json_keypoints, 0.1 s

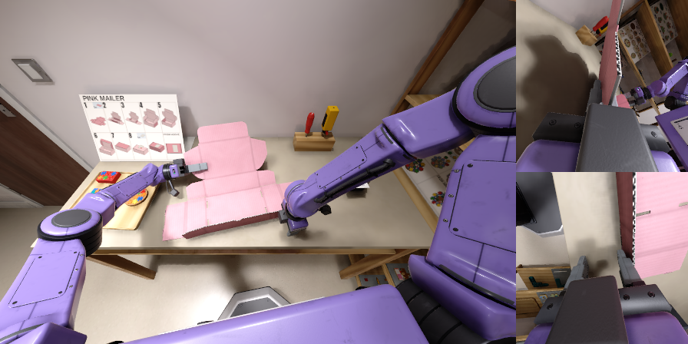R 353 -161 36, 11 1 -99, 99 5 11, 55. L 634 122 86, 5 -100 0, -70 -4 71, 7. Base. Camera 126 -13 618, 63 -11 -77, -17 -99 0
{"right": {"points": [340.2, -162.4, 155.3, 315.6, -163.2, 32.1, 390.0, -159.8, 39.9]}, "left": {"points": [627.6, 242.0, 86.3, 624.6, 121.7, 95.9, 643.2, 122.6, 77.0]}, "base": [0.0, 0.0, 0.000]}

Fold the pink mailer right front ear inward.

{"right": {"points": [354.0, -164.6, 158.2, 329.5, -165.4, 34.9, 403.9, -162.2, 42.9]}, "left": {"points": [627.5, 242.1, 86.6, 626.2, 121.8, 93.4, 640.6, 122.6, 78.8]}}
